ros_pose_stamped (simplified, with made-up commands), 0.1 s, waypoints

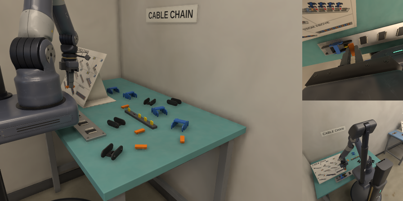R 237 240 125, -9 -1 -100, 4 -100 0, 15. Base. Camera -74 -835 414, 57 75 -33, 80 -60 1
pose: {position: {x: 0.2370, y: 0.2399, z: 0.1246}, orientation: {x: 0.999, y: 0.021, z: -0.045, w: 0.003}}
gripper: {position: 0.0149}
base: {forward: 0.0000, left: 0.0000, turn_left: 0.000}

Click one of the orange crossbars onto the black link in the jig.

pose: {position: {x: 0.2075, y: 0.2771, z: 0.0686}, orientation: {x: 0.999, y: -0.003, z: -0.047, w: -0.001}}
gripper: {position: 0.0000}
base: {forward: 0.0009, left: 0.0005, turn_left: -0.001}
